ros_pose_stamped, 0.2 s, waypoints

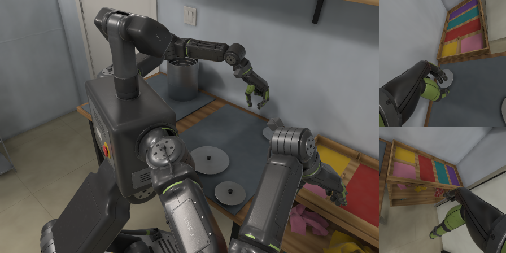R 312 -430 1069, 0 1 -100, 96 -29 0, 96, tips 15 -12 123, 21 106 124, 4 106 125, -13 107 122, -28 104 102. L 553 43 1003, 0 1 -100, -78 63 0, 19, tips 15 -30 124, 24 -64 125, 6 -64 125, -10 -40 66, -21 -39 59. Base. Camera -181 -685 1611, 41 70 -59, 87 -49 2
right_pose: {position: {x: 0.3115, y: -0.4305, z: 1.0688}, orientation: {x: -0.804, y: -0.594, z: -0.001, w: 0.003}}
right_gripper: {position: 0.0960}
right_thumb: {thumb_x: 0.0150, thumb_y: -0.0120, thumb_z: 0.1231}
right_index: {index_x: 0.0211, index_y: 0.1056, index_z: 0.1242}
right_middle: {middle_x: 0.0040, middle_y: 0.1062, middle_z: 0.1253}
right_ring: {ring_x: -0.0125, ring_y: 0.1067, ring_z: 0.1216}
right_little: {little_x: -0.0281, little_y: 0.1044, little_z: 0.1022}
left_pose: {position: {x: 0.5527, y: 0.0431, z: 1.0034}, orientation: {x: -0.430, y: 0.903, z: 0.002, w: 0.002}}
left_gripper: {position: 0.0190}
left_thumb: {thumb_x: 0.0151, thumb_y: -0.0297, thumb_z: 0.1244}
left_index: {index_x: 0.0240, index_y: -0.0637, index_z: 0.1252}
left_middle: {middle_x: 0.0062, middle_y: -0.0636, middle_z: 0.1252}
left_ring: {ring_x: -0.0098, ring_y: -0.0401, ring_z: 0.0657}
left_little: {little_x: -0.0214, little_y: -0.0394, little_z: 0.0593}
base: {forward: 0.0000, left: 0.0000, turn_left: 0.000}

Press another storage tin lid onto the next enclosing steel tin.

right_pose: {position: {x: 0.3114, y: -0.4287, z: 1.0696}, orientation: {x: -0.804, y: -0.594, z: -0.001, w: 0.002}}
left_pose: {position: {x: 0.5523, y: 0.0440, z: 1.0032}, orientation: {x: -0.430, y: 0.903, z: 0.001, w: 0.001}}
left_thumb: {thumb_x: 0.0151, thumb_y: -0.0305, thumb_z: 0.1244}
left_index: {index_x: 0.0240, index_y: -0.0638, index_z: 0.1259}
left_ring: {ring_x: -0.0100, ring_y: -0.0399, ring_z: 0.0662}
left_little: {little_x: -0.0212, little_y: -0.0393, little_z: 0.0587}
base: {forward: 0.0059, left: -0.0200, turn_left: -0.026}
